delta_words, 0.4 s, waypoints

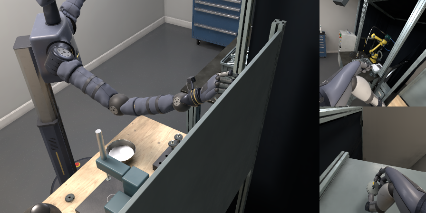R 251 632 895, 99 4 -14, 0 -97 -23, 23, tips 16 21 107, 17 72 108, 6 45 63, -10 43 56, -22 42 51. L -207 475 1569, 54 56 -63, -78 5 -63, 96, tips 15 12 123, 21 -106 124, 4 -106 125, -13 -107 122, -28 -104 102. Camera 1183, -2 62 78, 100 4 0

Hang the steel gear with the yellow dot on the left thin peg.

R right 5 down 2 near 3 tipaway 0 close 15t500507498i501493498m500500500r500500500l500500500 L right 0
